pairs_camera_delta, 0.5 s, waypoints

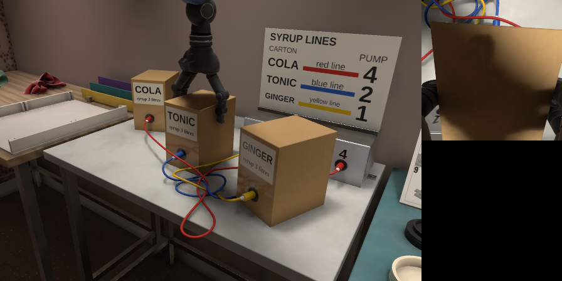R -29 -85 917, -2 92 40, -80 -26 55, 119, tips 0 -68 178, 15 74 178, -15 74 178. Base. Camera 1295, 2 -92 -40

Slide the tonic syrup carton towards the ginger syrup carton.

position x=+32 y=+10 z=-26 rotation rx=-0.1 ry=+3.8 rz=+1.7 grip=-15 thumb thumb_x=+0 thumb_y=+19 thumb_z=+1 index index_x=+0 index_y=-22 index_z=+2 middle middle_x=+0 middle_y=-22 middle_z=+2 | base forward=+0 left=+0 turn_left=+0.0
